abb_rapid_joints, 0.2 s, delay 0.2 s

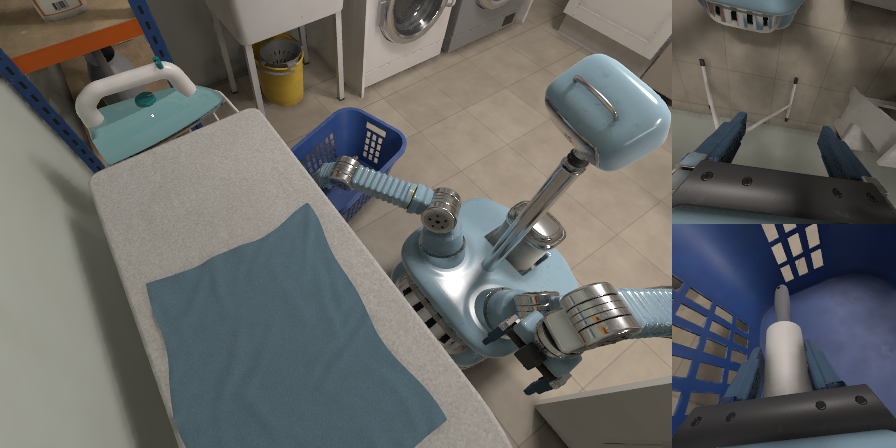R joints 54 66 -27 68 -57 51 -23, 112 -777 79, -74 -37 -55, -29 93 -24, 52. L joints -27 -9 3 83 -23 104 22, 347 224 711, 20 0 -98, 0 100 0, 94. Torso joints 5. Camera 679 154 1424, -26 -44 -86, -84 54 -2
T_ROB_R: MoveAbsJ [53.9,66.2,-27.1,68.0,-57.2,51.4,-23.5], vmax, fine, tool0;
T_ROB_R: g_MoveTo 51.8;
T_ROB_L: MoveAbsJ [-27.1,-8.6,3.3,83.3,-23.4,103.7,22.4], vmax, fine, tool0;
T_ROB_L: g_MoveTo 94.0;
Set_torso [5.1];

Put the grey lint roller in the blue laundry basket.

T_ROB_R: MoveAbsJ [55.7,71.6,-25.5,62.5,-57.4,52.3,-22.5], vmax, fine, tool0;
T_ROB_R: g_MoveTo 44.0;
T_ROB_L: MoveAbsJ [-27.1,-8.5,3.4,83.0,-23.4,103.9,22.3], vmax, fine, tool0;
Set_torso [4.1];
